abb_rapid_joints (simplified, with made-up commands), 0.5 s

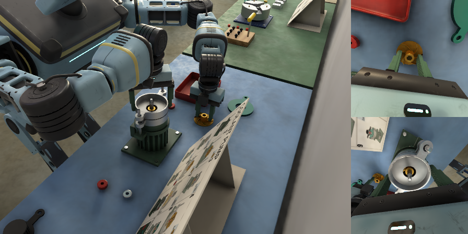R joints 132 19 -86 109 -77 93 140, 414 -24 165, 0 0 -100, -76 -65 0, 99. L joints 122 37 -101 100 90 -80 -26, 516 170 24, -1 0 -100, 100 1 -1, 40. Torso joints 368. Base. Camera 793 -614 707, -34 68 -65, 88 47 3
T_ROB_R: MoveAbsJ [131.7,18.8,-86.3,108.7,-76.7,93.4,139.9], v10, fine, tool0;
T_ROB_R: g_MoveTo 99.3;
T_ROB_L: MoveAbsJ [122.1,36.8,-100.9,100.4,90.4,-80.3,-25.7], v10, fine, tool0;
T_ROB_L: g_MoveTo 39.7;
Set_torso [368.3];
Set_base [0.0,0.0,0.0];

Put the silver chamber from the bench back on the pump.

T_ROB_R: MoveAbsJ [131.4,18.9,-86.5,108.8,-77.2,93.1,140.0], v10, fine, tool0;
T_ROB_R: g_MoveTo 110.0;
T_ROB_L: MoveAbsJ [122.1,36.8,-100.9,100.5,90.4,-80.3,-25.7], v10, fine, tool0;
T_ROB_L: g_MoveTo 0.0;
Set_base [0.0,-0.1,0.0];
